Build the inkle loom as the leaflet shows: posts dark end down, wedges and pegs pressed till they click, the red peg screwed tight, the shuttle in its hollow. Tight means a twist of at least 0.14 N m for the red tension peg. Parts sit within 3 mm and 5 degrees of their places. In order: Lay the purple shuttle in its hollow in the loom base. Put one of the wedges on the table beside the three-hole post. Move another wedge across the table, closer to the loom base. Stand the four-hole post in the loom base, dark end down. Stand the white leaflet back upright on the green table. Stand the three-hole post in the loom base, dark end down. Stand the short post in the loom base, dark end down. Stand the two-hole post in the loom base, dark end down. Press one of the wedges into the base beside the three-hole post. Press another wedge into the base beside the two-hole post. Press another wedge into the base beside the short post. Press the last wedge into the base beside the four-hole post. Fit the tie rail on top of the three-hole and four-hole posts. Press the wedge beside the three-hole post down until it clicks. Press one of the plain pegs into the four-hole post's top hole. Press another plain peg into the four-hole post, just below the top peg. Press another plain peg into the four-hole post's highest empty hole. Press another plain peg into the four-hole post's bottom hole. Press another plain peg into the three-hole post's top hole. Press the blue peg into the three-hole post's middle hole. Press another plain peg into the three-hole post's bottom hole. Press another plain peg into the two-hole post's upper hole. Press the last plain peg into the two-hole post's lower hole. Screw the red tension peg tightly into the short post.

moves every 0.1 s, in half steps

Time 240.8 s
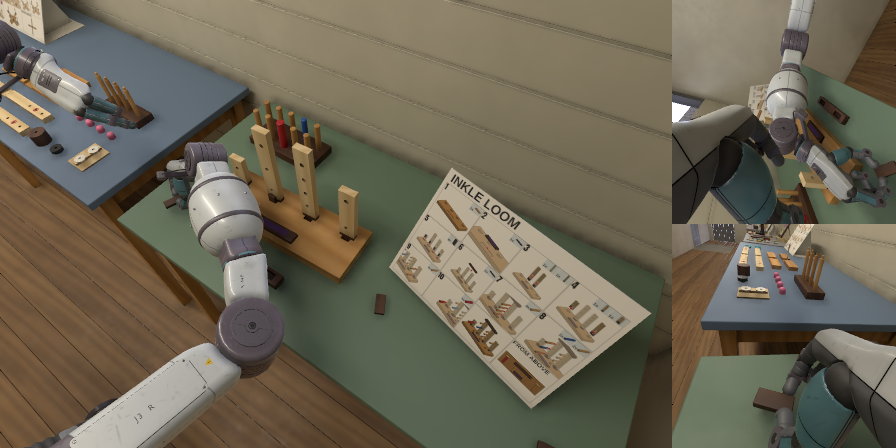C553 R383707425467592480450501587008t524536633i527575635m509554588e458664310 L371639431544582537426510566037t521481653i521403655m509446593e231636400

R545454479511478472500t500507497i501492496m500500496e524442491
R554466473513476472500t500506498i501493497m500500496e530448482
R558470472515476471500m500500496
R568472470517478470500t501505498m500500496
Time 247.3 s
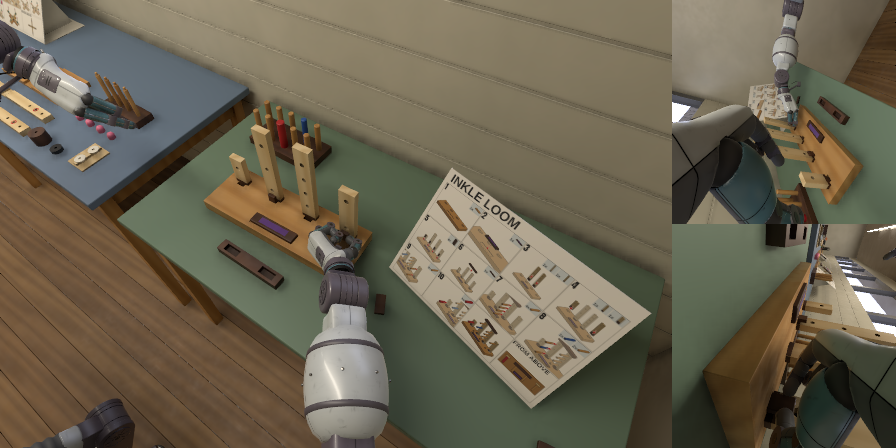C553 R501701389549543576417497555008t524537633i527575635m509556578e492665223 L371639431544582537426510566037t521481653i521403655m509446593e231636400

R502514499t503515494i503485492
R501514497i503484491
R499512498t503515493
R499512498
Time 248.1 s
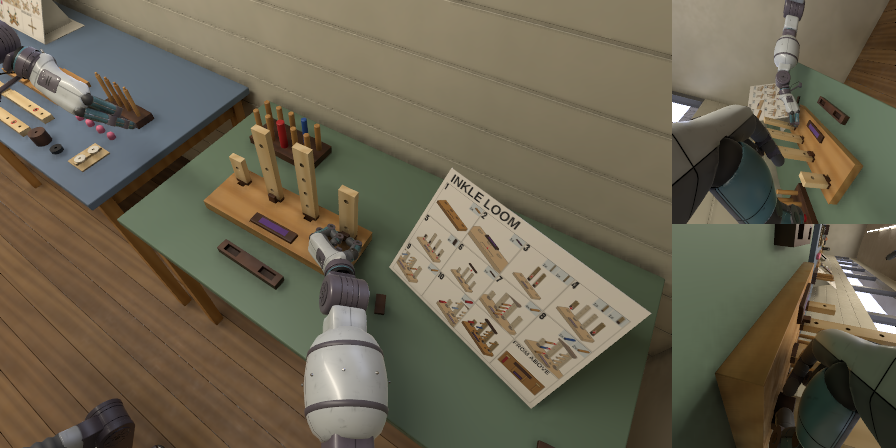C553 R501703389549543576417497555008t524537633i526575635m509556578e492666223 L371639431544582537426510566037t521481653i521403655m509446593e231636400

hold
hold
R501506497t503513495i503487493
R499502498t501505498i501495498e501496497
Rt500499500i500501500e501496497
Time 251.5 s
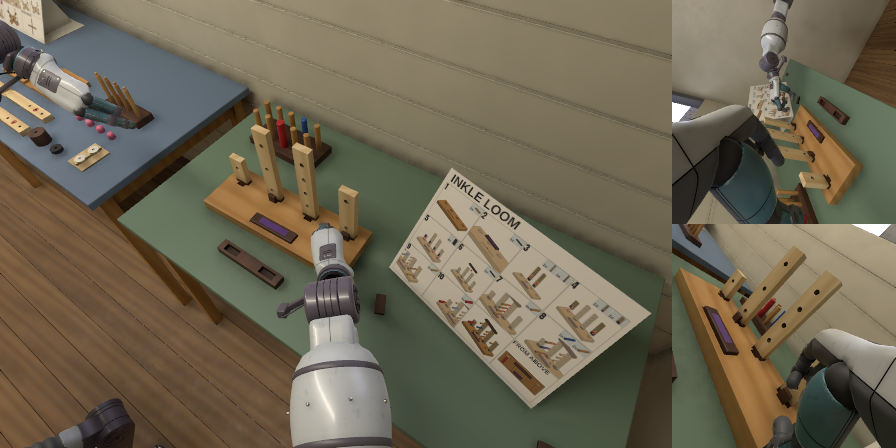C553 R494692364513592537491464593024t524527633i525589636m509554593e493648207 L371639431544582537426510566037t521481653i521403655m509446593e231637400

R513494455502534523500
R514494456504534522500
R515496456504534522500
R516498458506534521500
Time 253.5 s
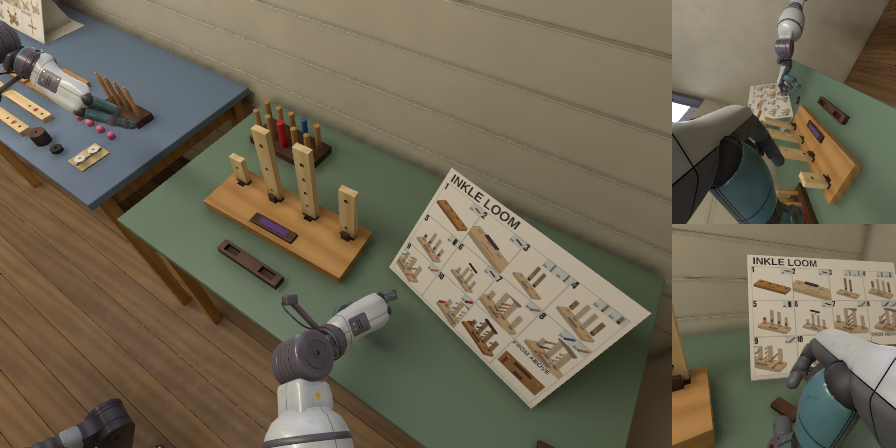C553 R512700341506582556596479519024t524527633i525589636m509554593e485670190 L371639431544582537426510566037t521481653i521403655m509446593e231636400

R527520505503536520500e507518542
R527520505503534518500e507514542
R526516505502532516500
R521518505502528516500
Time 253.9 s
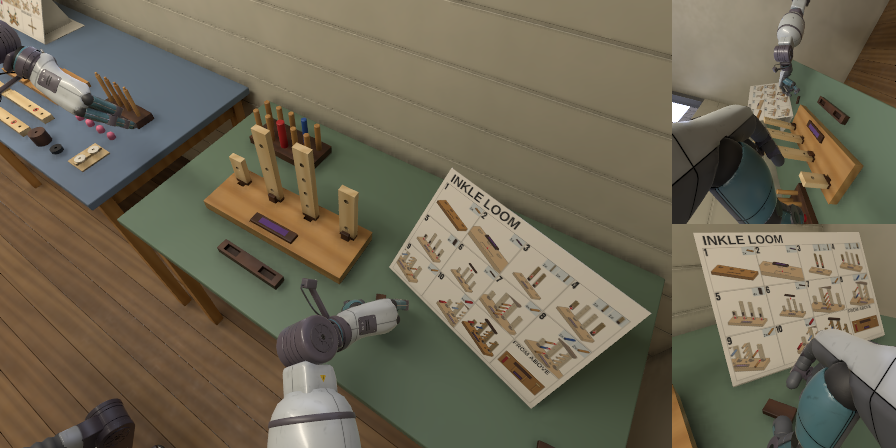C553 R517704342509582557600492495024t524527633i525589636m509554593e486674197 L371639431544582537426510566037t521481653i521403655m509446593e231636400

R517514504500522513500
R512510504501516508500
R508504504500510504500
hold
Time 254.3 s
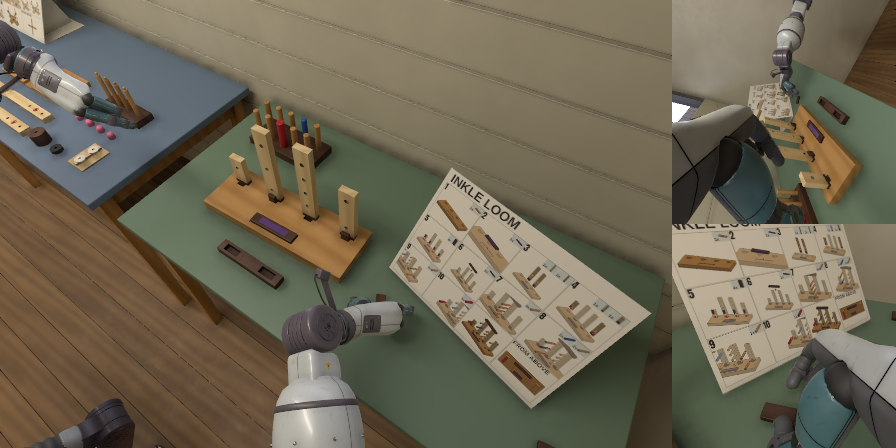C553 R520706342510582557599500483024t524527633i525589636m509554593e486676202 L371639431544582537426510566037t521481653i521403655m509446593e231636400

R502500499500502500500
hold
R500500500
hold
hold
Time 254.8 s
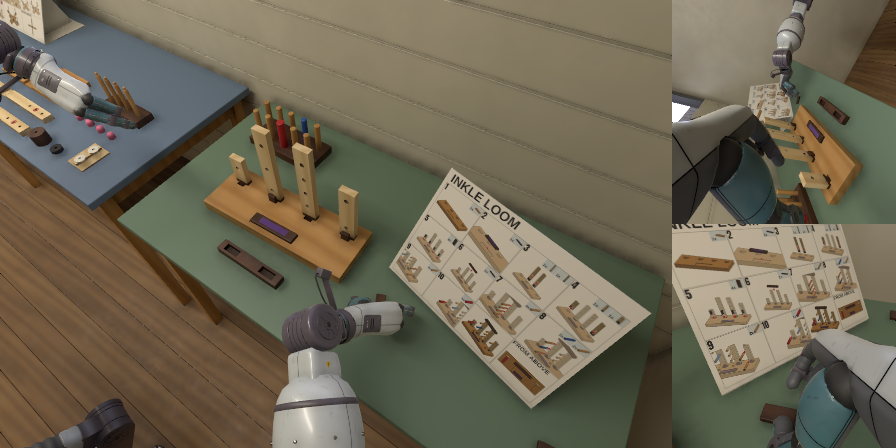C553 R520706342510582557598500482024t524527633i525589636m509554593e486676202 L371639431544582537426510566037t521481653i521403655m509446593e231636400

R500506500
R500512500500498500500
R502518499
R502518499
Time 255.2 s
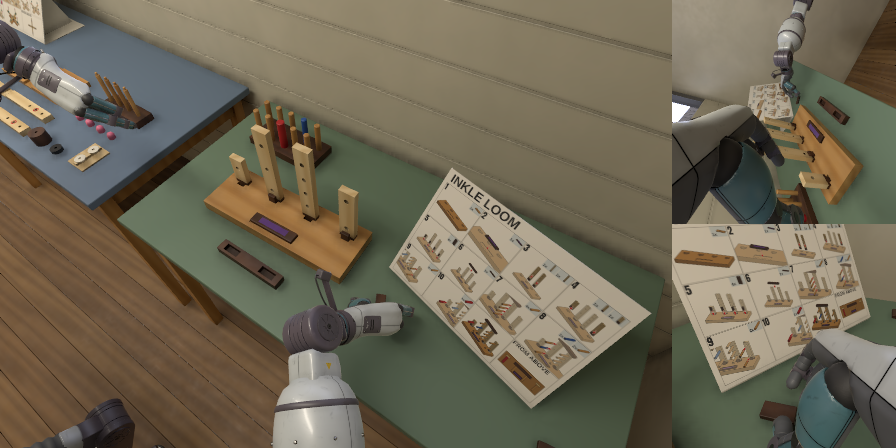C553 R520708342510582557599500483024t524527633i525589636m509554593e486677202 L371639431544582537426510566037t521481653i521403655m509446593e231636400

R501520497498498501500
R499518498e500498496
R502512499
hold
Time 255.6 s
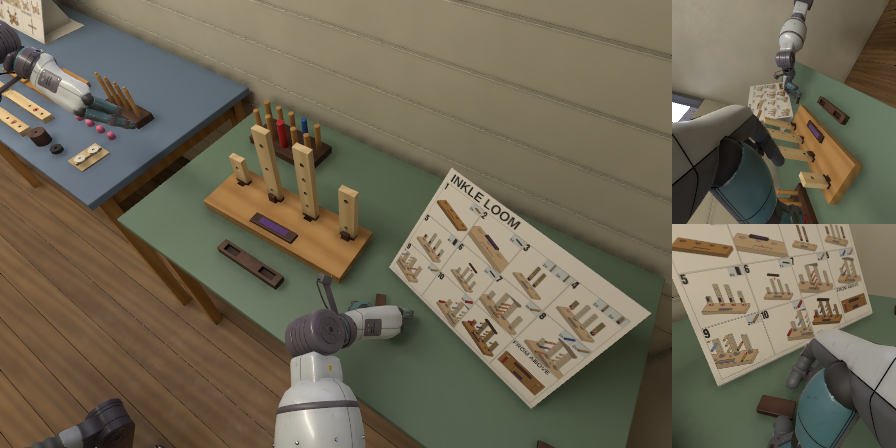C553 R521711342509582556599500484024t524527633i525589636m509554593e486677201 L371639431544582537426510566037t521481653i521403655m509446593e231636400

hold
hold
R499502498
R499508498
R499512498503500501500
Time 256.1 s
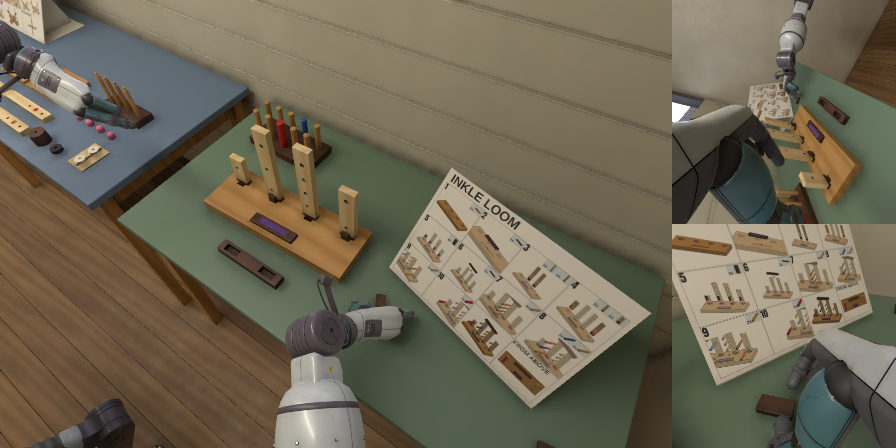C553 R521712342509582556599500484024t524527633i525589636m509554593e486677201 L371639431544582537426510566037t521481653i521403655m509446593e231636400

R500512500
R500510500
R500508500
R500506500
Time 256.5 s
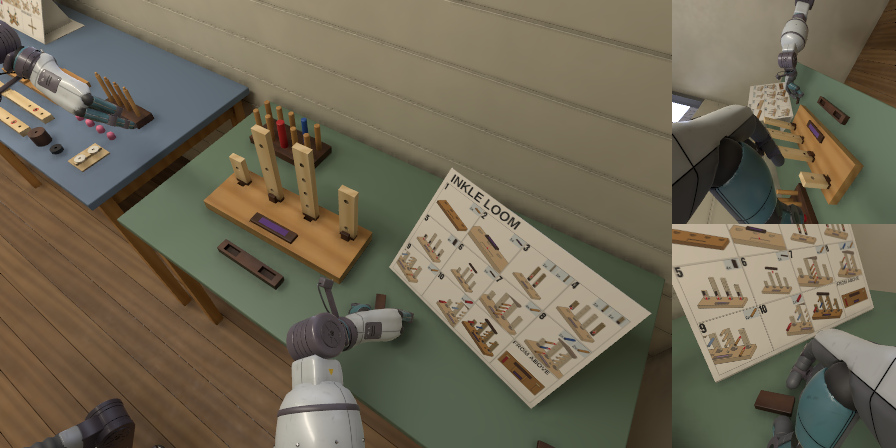C553 R521714342509582557599501484024t524527633i525589636m509554593e485678200 L371639431544582537426510566037t521481653i521403655m509446593e231636400

R500506500
hold
R500506500i500501500
R500500500i500501500
hold
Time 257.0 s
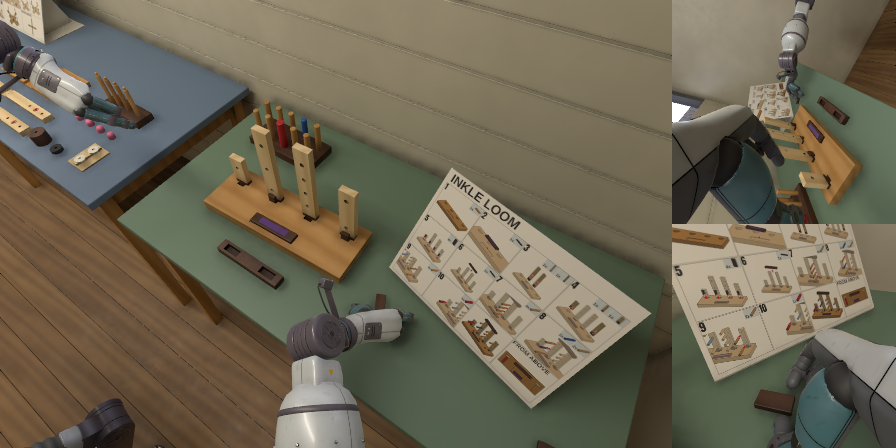C553 R521715342509582557599500484024t524527633i525589635m509554593e485679200 L371639431544582537426510566037t521481653i521403655m509446593e231636400

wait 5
R500502500
hold
hold
Rt500503500i500497500
Rt500505500i500495500
hold
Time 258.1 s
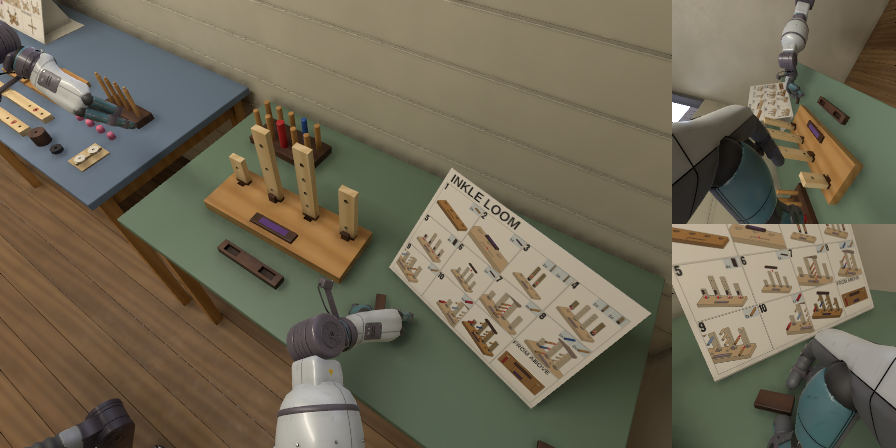C553 R521715342509582557599500484021t524529633i525587635m509554593e485679200 L371639431544582537426510566037t521481653i521403655m509446593e231636400

Ri500495500
Rt500502500i501495500
Ri501495500
Rt500502500i501495500
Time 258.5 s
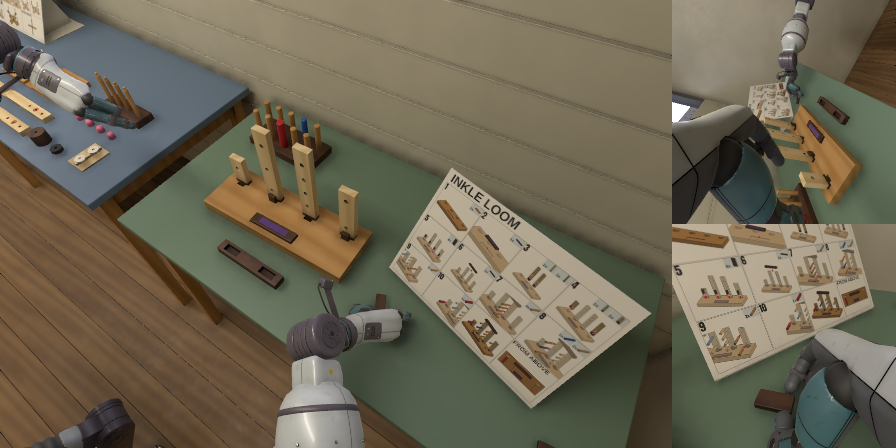C553 R520715342509582557599501484014t524533633i526581635m509554593e485679200 L371639431544582537426510566037t521481653i521403655m509446593e231636400

Rt500503500i500495500
Rt500504500i500495500
Ri500495500
Rt500500499i500499499
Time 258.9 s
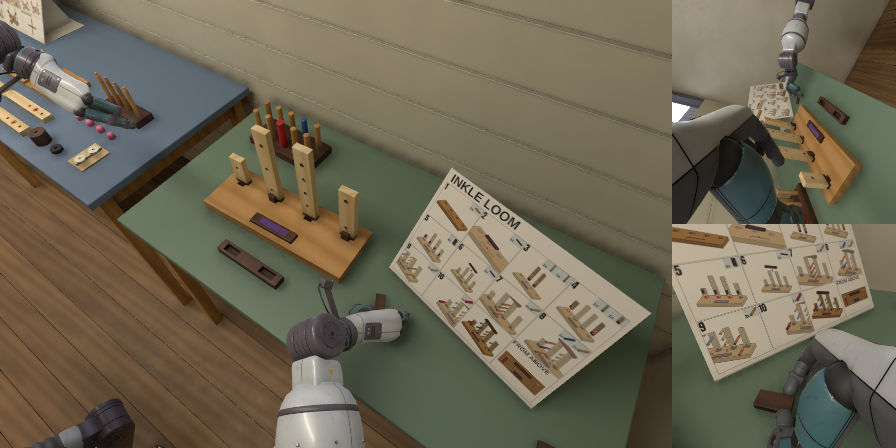C553 R521715342509582557599501484010t525535633i526577635m509554593e485679200 L371639431544582537426510566037t521481653i521403655m509446593e231636400

Rt500505498i501495497m500500497
Rt501509496i502492495m500499496
Rt500507498i501494498
Rt500505499m500500496
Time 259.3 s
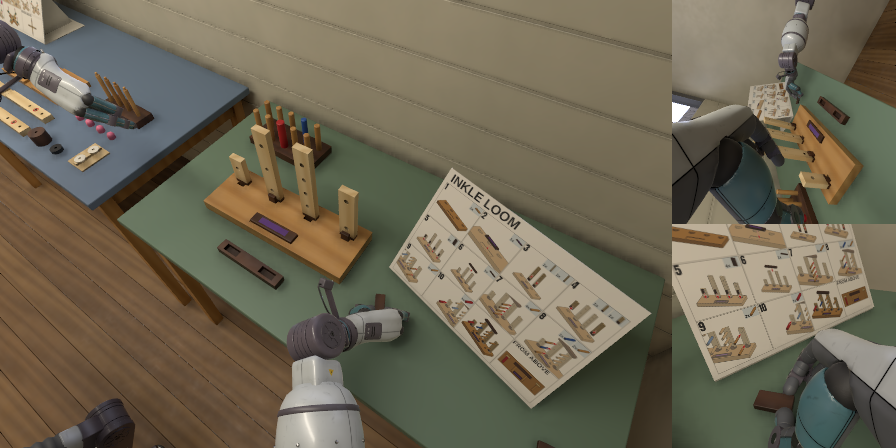C553 R521715342509582557599501484008t525536632i527576635m509554590e485679200 L371639431544582537426510566037t521481653i521403655m509446593e231636400

Rm500500496
Rm500500496
Rm500500496
R500490500
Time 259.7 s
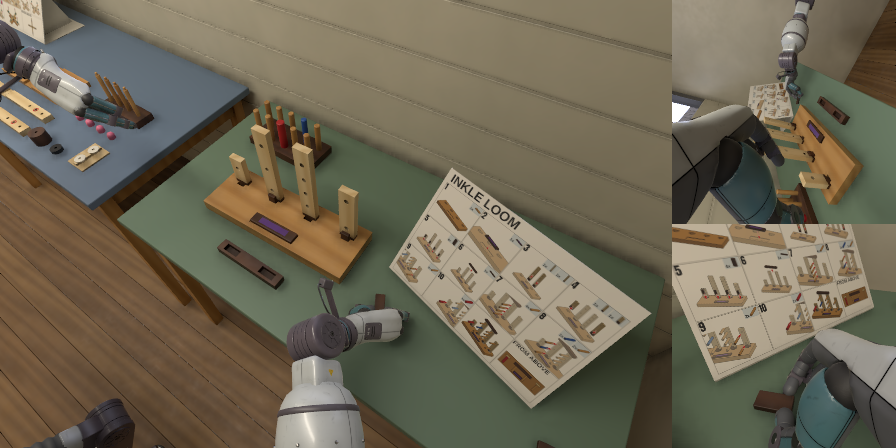C553 R521715342509582557599500484008t524536633i527576635m509554585e485679200 L371639431544582537426510566037t521481653i521403655m509446593e231636400

R500470500m500500496
R496448506495496498500
R488436513490486495500m500501497
R482436520483476494500t501506498i501493497m500501498e518460519
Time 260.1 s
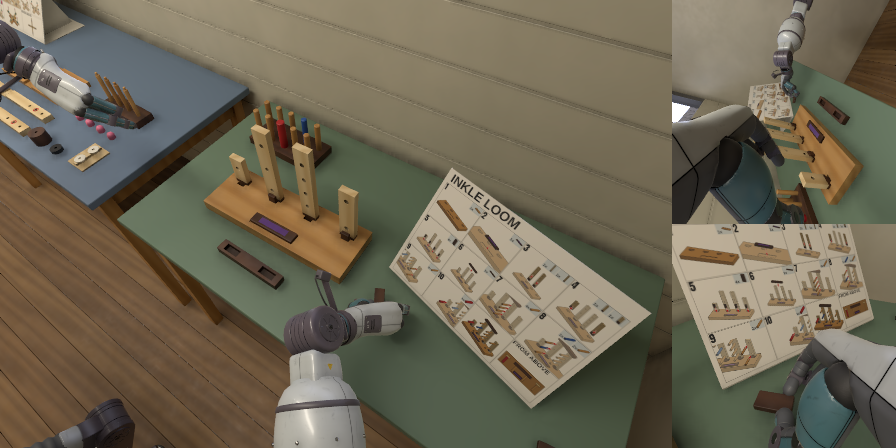C553 R520706343508583555599498488008t524536633i527576635m509554581e486676202 L371639431544582537426510566037t521481653i521403655m509446593e231636400

R478444521478470493500t501505498i501494497e518456521
R477452524478468491500m500501498e517460523
R475460524478466491500m500501499
R477462524478466491500
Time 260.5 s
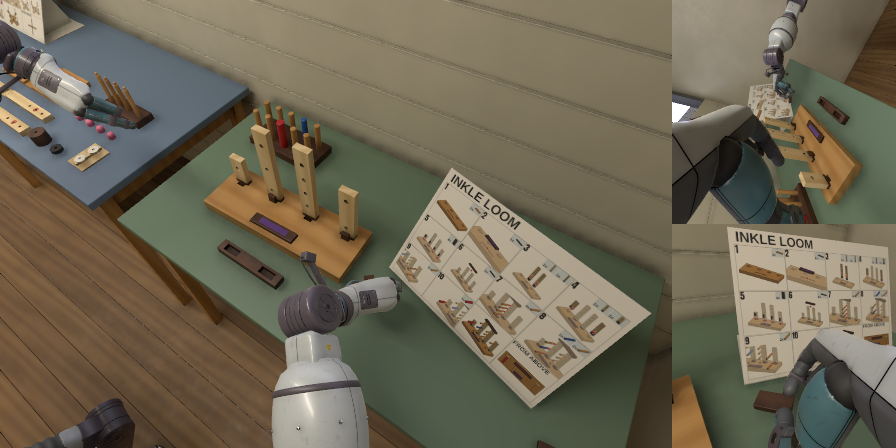C553 R515697347503590543599492510008t525536633i526576635m509556579e490668207 L371639431544582537426510566037t521481653i521403655m509446593e231637400

R477462524476466492500
R475464524476468492500
R474466527478468491500i501493497
R472466528479466491500i501494497
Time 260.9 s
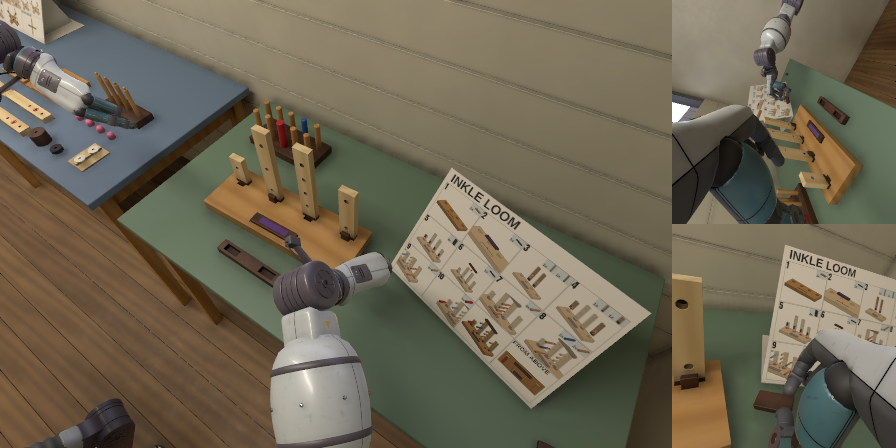C553 R510690351500596528594490534008t525536633i526576635m509556579e492662213 L371639431544582537426510566037t521481653i521403655m509446593e231637400

R469466526479466491500e510464533
R466468528481466488500e509464535
R464472530482466487500e507468536
R463474531483464489500
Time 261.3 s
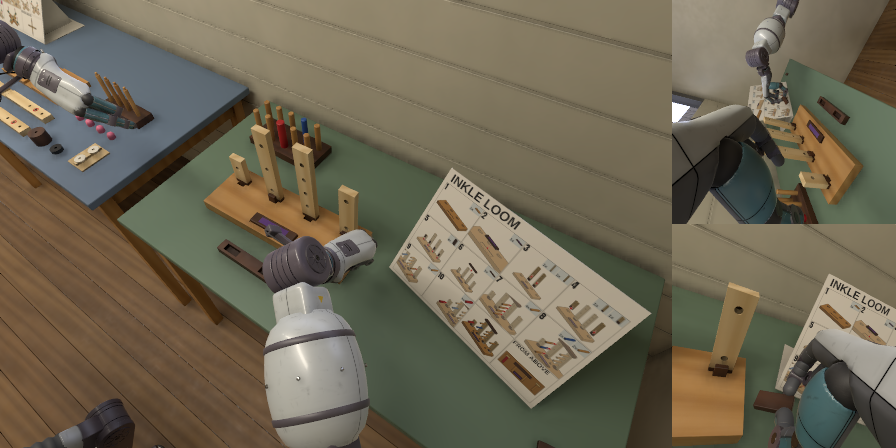C553 R503684356503599515582489556008t525536633i526576635m509556579e494656220 L371639431544582537426510566037t521481653i521403655m509446593e231636400

R463474531483464489500
R461476532484464487500
R457478533486464486500
R457480533486464486500
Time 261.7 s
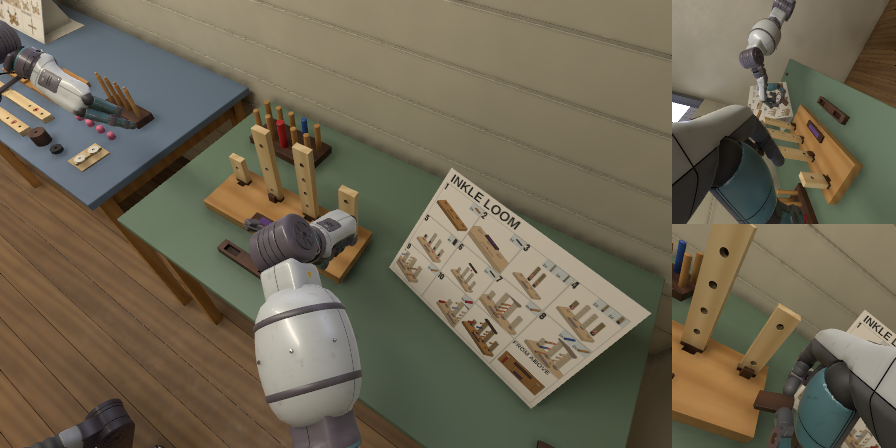C553 R496679362510599505564489576008t525536633i526576635m509556579e495651228 L371639431544582537426510566037t521481653i521403655m509446593e231636400

R455480534489464487500e501476538
R455482534489464487500e501476536
R455482534491464486500i501493497e500478534
R452486533491464486500i501494497
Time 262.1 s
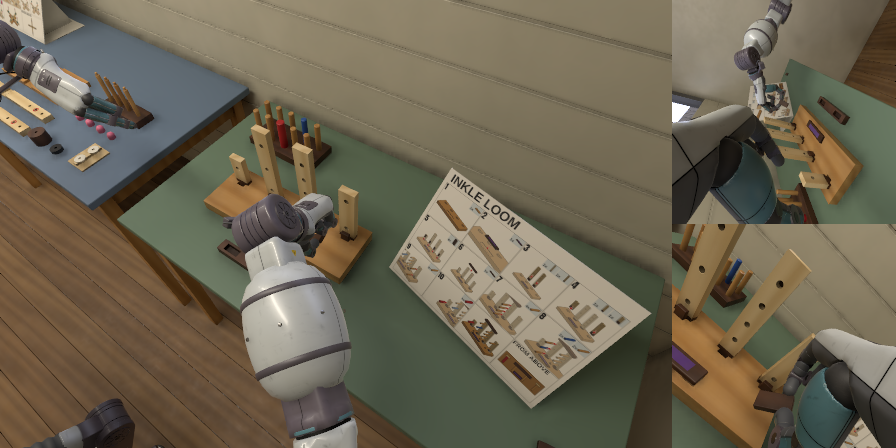C553 R487675369519598501542491590008t525536633i526576635m509556579e495647236 L371639431544582537426510566037t521481653i521403655m509446593e231636400

R451488535491462486500
R451488535491462486500
R451490535493464486500
R449492536494464485500t500506498i501493497e496484536
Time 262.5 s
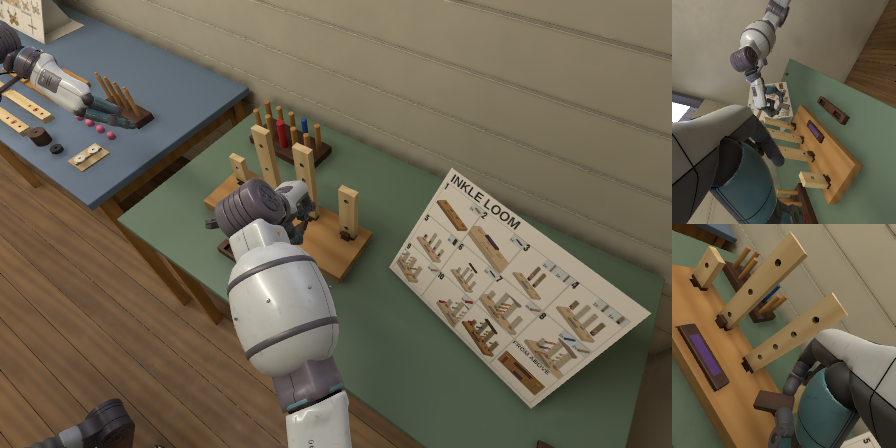C553 R478673376529596501517494598008t525536633i526576635m509556579e494644243 L371639431544582537426510566037t521481653i521403655m509446593e231636400

R446494539494462485500t500505498i501494497e495482538
R447496541494462483500i501493497
R446498544496464482500t501507498i502492496
R444504544497464482500t501508497i502491495
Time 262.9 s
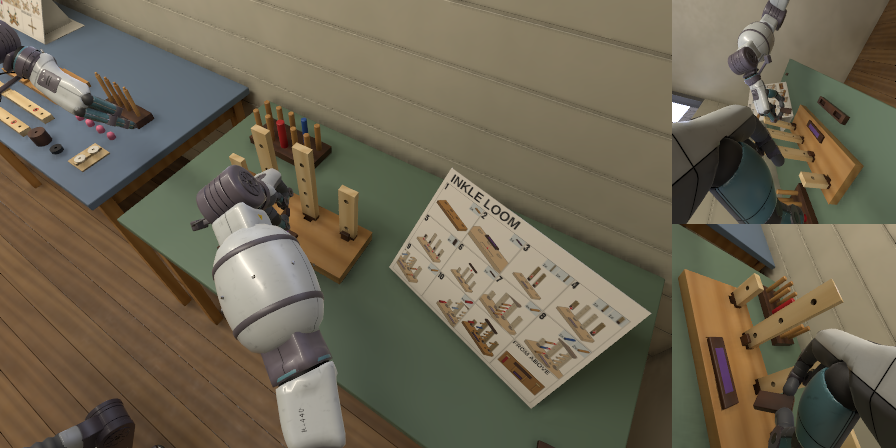C553 R469672383538592505494497600008t524536633i526576635m509556579e493641252 L371639431544582537426510566037t521481653i521403655m509446593e231636400

R442504545499464481500t501510497i502489495
R441506548499464481500t501511496i502488494e488492547
R440510550501466480500t501512495i502487493e486492548
R441514552502466478500e484496549
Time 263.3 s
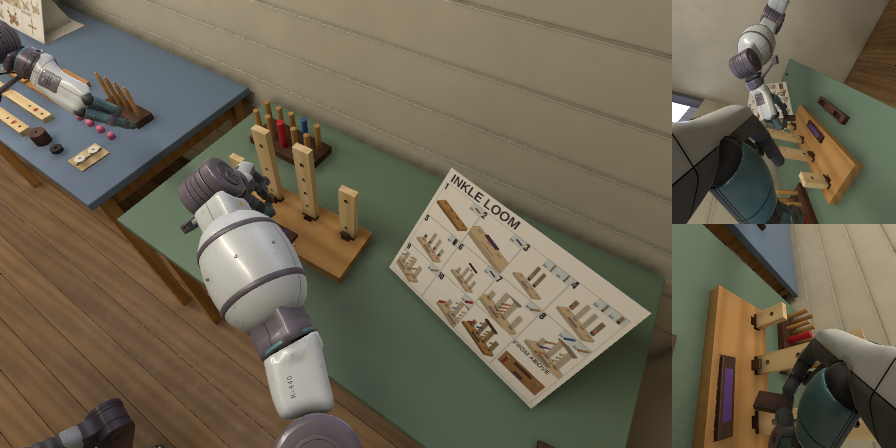C553 R456673395549586516466501594008t524537633i527575635m509556579e490640262 L371639431544582537426510566037t521481653i521403655m509446593e231636400

R441516554504466477500t502514495i503485493e484502549
R439520555505466479500e482506549
R438524557507466478500e482510548
R438526557509468478500e481512546
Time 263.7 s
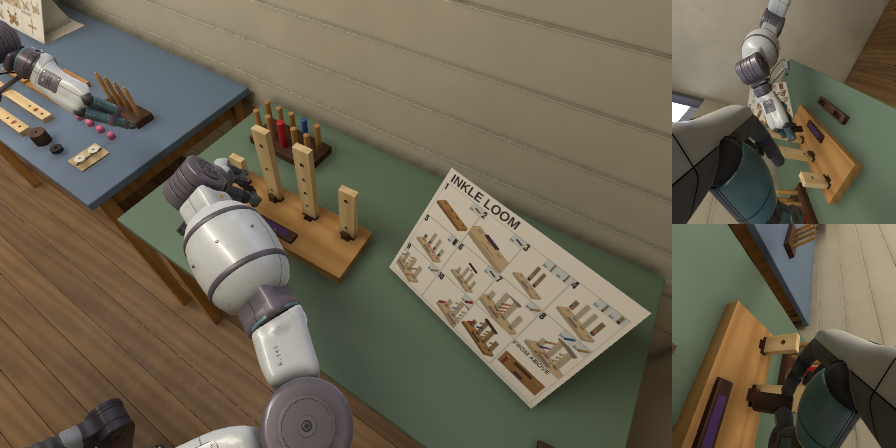C553 R444676406556577531446506584008t525537633i528575636m509556579e486641272 L371639431544582537426510566037t521481653i521403655m509446593e231636400

R438530557511468477500e479516546
R439530559511468477500
R441530560511466477500
R442534562511468477500
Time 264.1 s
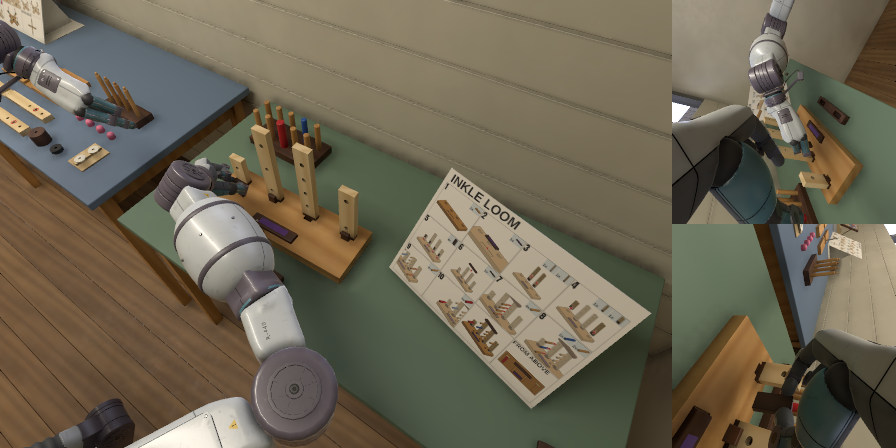C553 R432681419559564549430511571008t525537633i528575636m509556579e482644282 L371639431544582537426510566037t521481653i521403655m509446593e231636400

R445536563511468477500e471514549
R453538562509472479500e474512544
R472538557509478484500e477514536
R490538547505486492500
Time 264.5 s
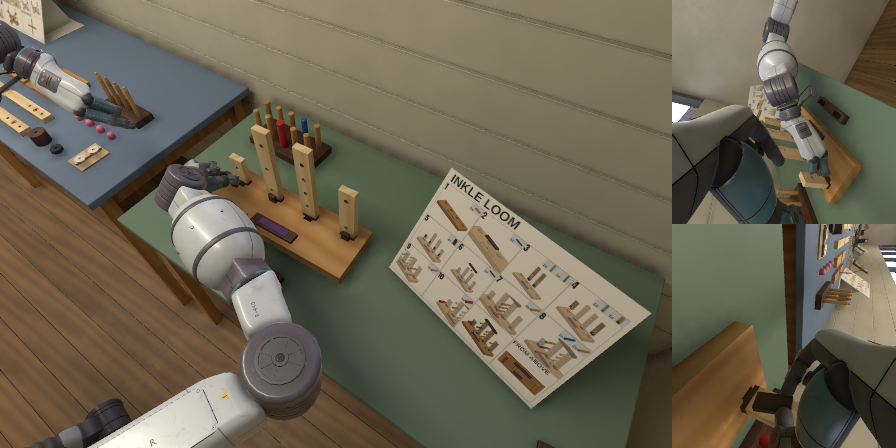C553 R423688432557552563420518557008t525537633i528575636m509556579e476646291 L371639431544582537426510566037t521481653i521403655m509446593e231637400

R506534534
R511522519502498499500
Rt502510496i500489494
Rt502506498i500493496m500500499
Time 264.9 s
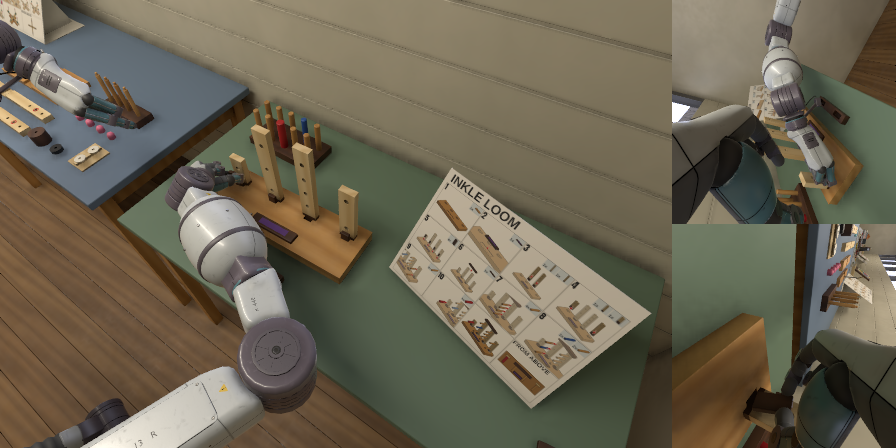C553 R424693437556551565419519555008t525537633i528575636m509556579e474649293 L371639431544582537426510566037t521481653i521403655m509446593e231637400

Ri500493496
R500500500t501507498
hold
R500502504501500497500
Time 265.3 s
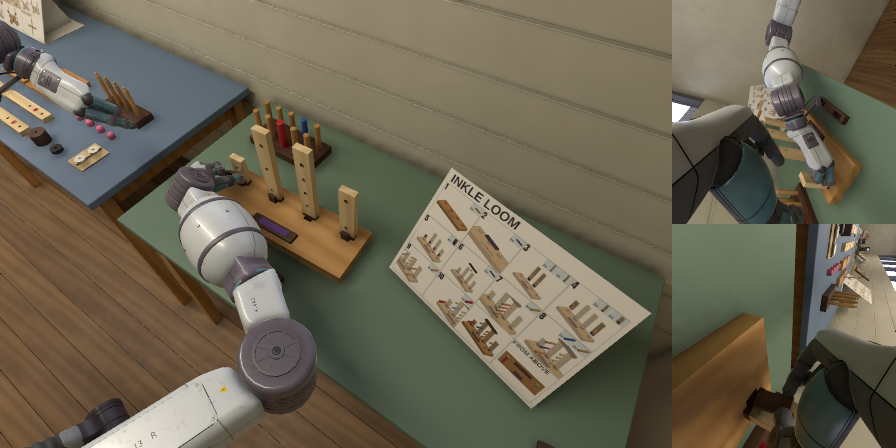C553 R424693437556551566419519555008t526536633i527575636m509556578e475649293 L371639431544582537426510566037t521481653i521403655m509446593e231637400

R499504509502498495500
R502508510
R505508509
R505508507
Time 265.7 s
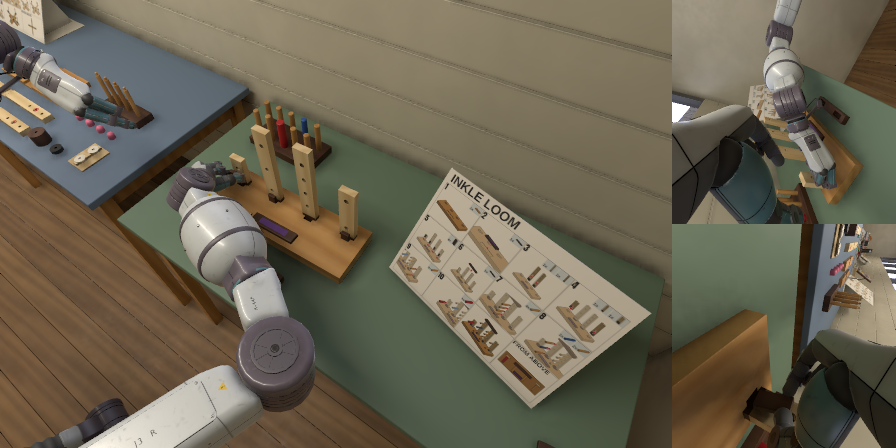C553 R424694438557549567419520555008t526536634i527575636m509556578e474650294 L371639431544582537426510566037t521481653i521403655m509446593e231637400

R504510505
R501510504
R501510502
R499508503501500502500
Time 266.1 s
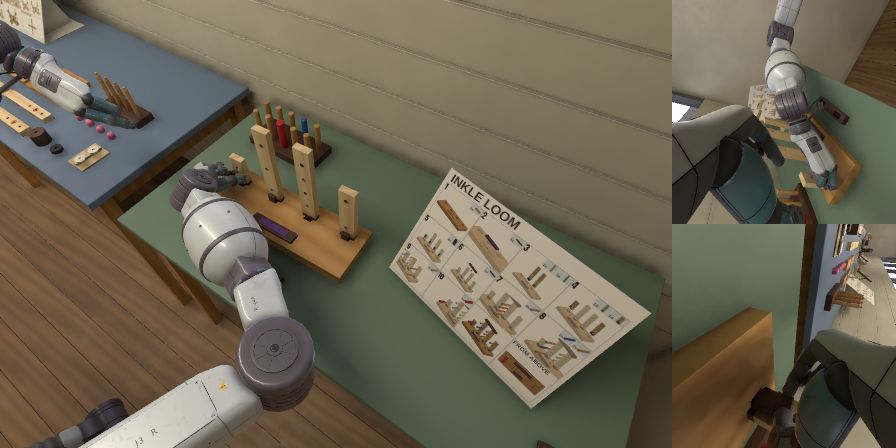C553 R425696439557549567419520555008t526536634i527575636m509556578e473651294 L371639431544582537426510566037t521481653i521403655m509446593e231637400

R495506504500502504500
R497502503502502510500
R503502501505502519500
R509506496507500525500m500500501
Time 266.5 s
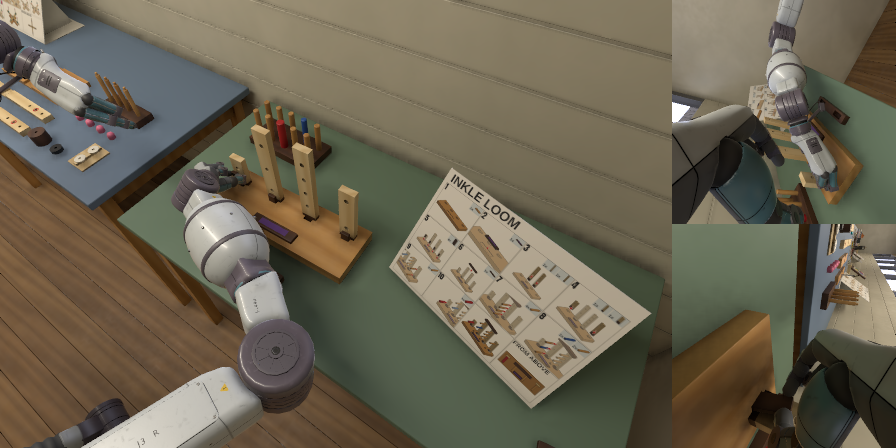C553 R424697440554552566418513556008t525536634i527575636m509556578e473654293 L371639431544582537426510566037t521481653i521403655m509446593e231637400

R511508496507500523500i501492496
R509510495507500519500t501509497i502491495
R507510497507500512500t501508497i502492496
R505514496
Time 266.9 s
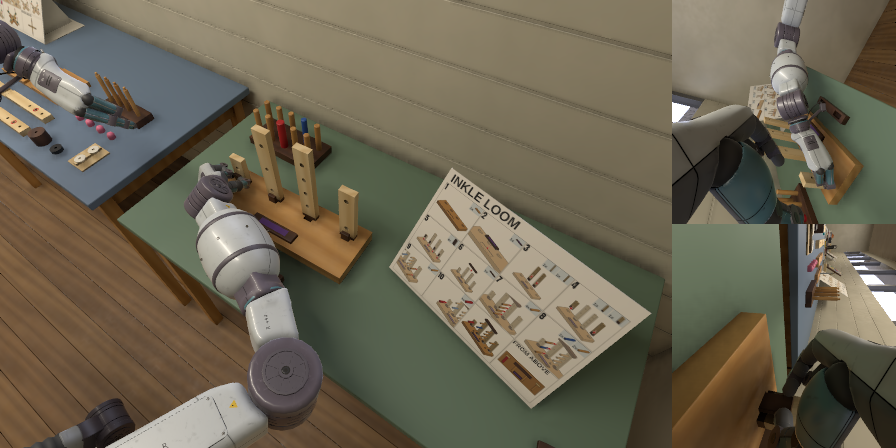C553 R426699439547556569417500556008t525536634i527575636m509556579e475660289 L371639431544582537426510566037t521481653i521403655m509446593e231637400

R502510499t500507498i501493497
R500506500500500500500t500507498i501493496
R500502500
hold
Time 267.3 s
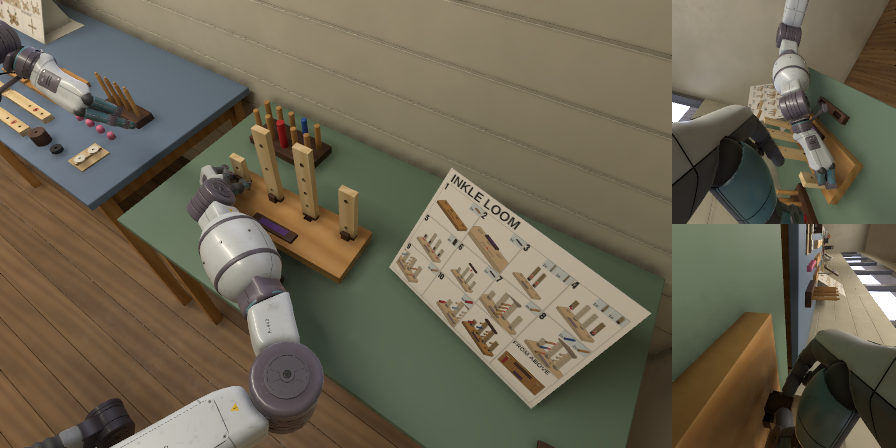C553 R426700439546556569417499556008t525536634i527575636m509556579e475662288 L371639431544582537426510566037t521481653i521403655m509446593e231637400

hold
Ri501492496
R500502500t501508497
R499506498
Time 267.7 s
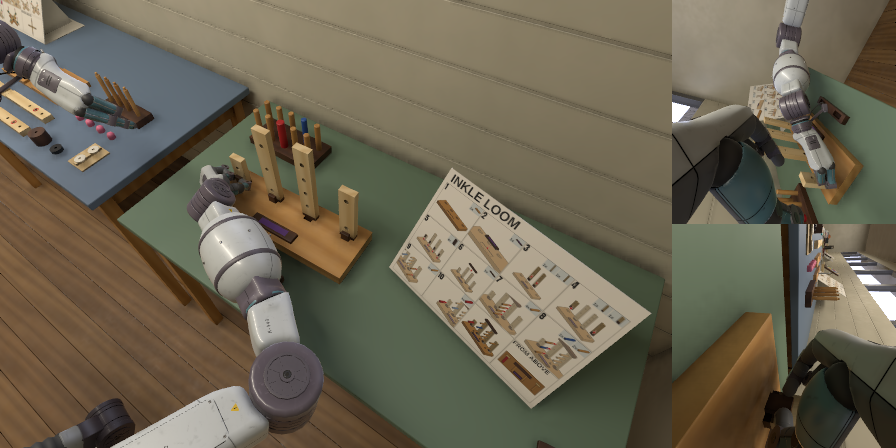C553 R426700439546556569417499556008t525536634i527575636m509556579e475662288 L371639431544582537426510566037t521481653i521403655m509446593e231637400

R499508498
R500508500
R500508500t501509497i502491496
R500510500t501511496i502489495
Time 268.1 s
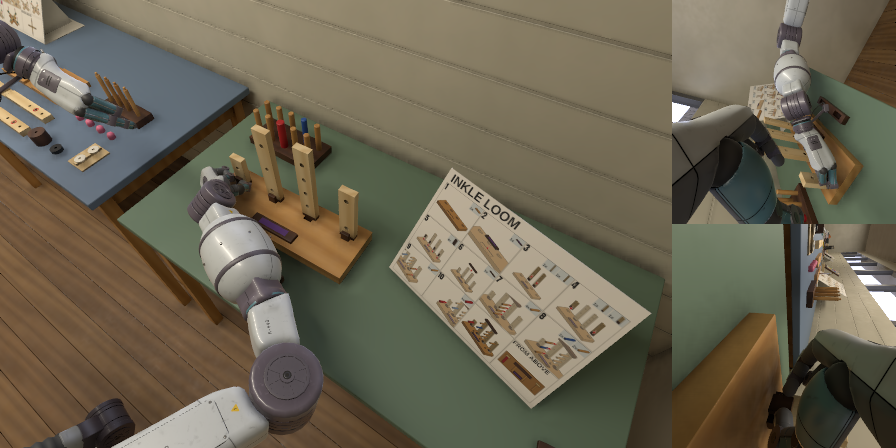C553 R426702439546556569417499556008t525536634i527575636m509556579e475663288 L371639431544582537426510566037t521481653i521403655m509446593e231637400

R500508500t501508497i502492496
R500508500t501509497i502491495
R500510500t501510496i502489494
R500512500t502512495i502488493
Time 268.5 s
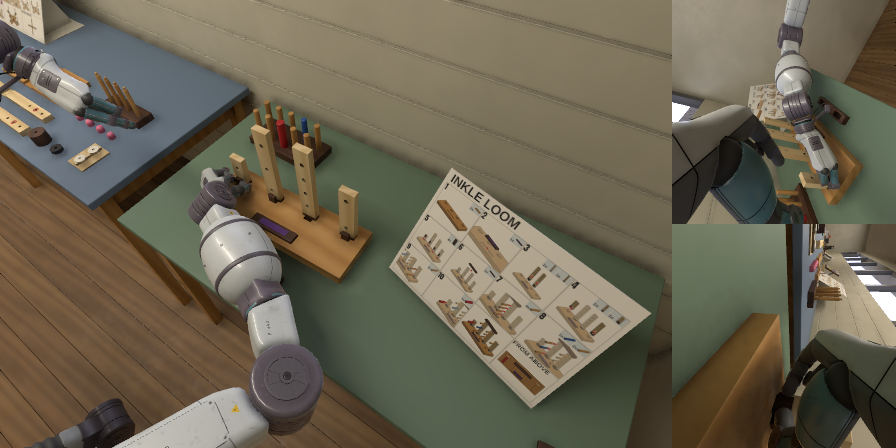C553 R426703439546555569417499556008t525536634i527575636m509556579e475664288 L371639431544582537426510566037t521481653i521403655m509446593e231637400

Rt502514494i502486492
Rt503516494i503485492
Rt503517493i503483491
hold
Ri503484491
R500506500t501508497i501492496
R500502500t500499500i500499500
R500500500i500501500
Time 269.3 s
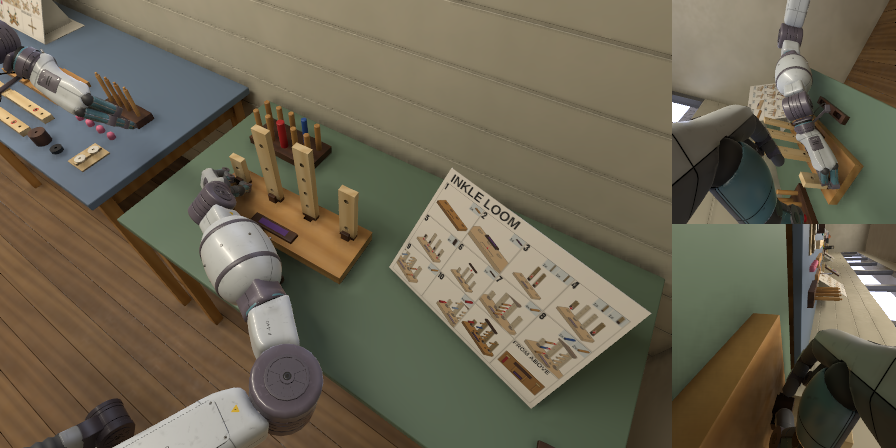C553 R426703439546556569417499556009t524536634i526575636m509556579e475664288 L371639431544582537426510566037t521481653i521403655m509446593e231637400

Rt500499500
Rt500499500i500502500
Rt500498500i499502500
Rt500494501i499506500m500500501
Rt500493500i499508499m500499507
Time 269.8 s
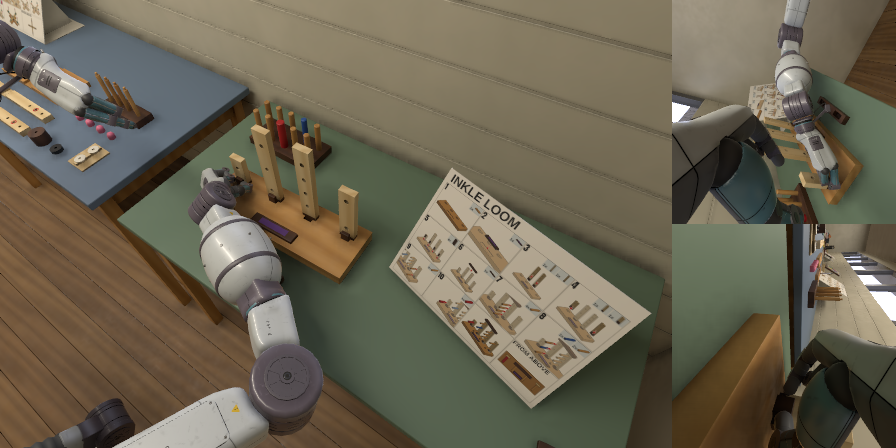C553 R426703439546556569417499556015t524532634i526580636m509556579e475664288 L371639431544582537426510566037t521481653i521403655m509446593e231637400

Rt500496499
Rt501501499m500500507
R499496496t501501499i500503500m500500507
R491484486t500498500i499505500m500500507
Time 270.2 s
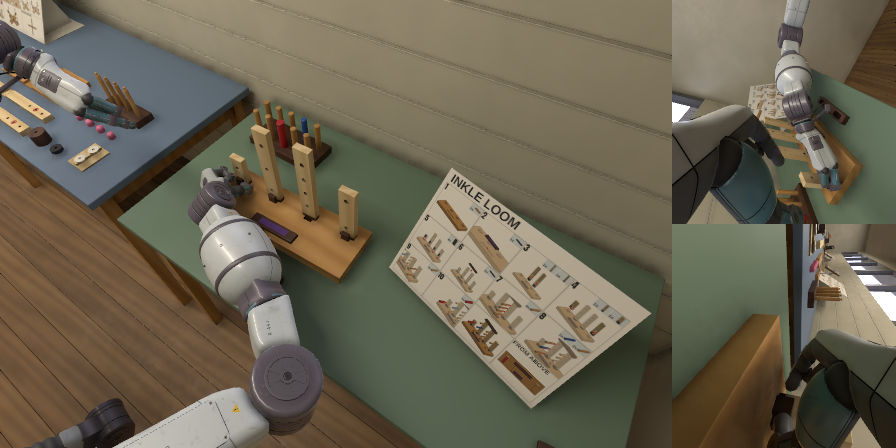C553 R425702438546556569417499556019t524530633i525585635m509555589e475664288 L371639431544582537426510566037t521481653i521403655m509446593e231637400

R489470472500502500500
R502462448502508506500e522496462
R525462429502514510500t500499500i500501500e532508437
R547468414502520516500e536520418
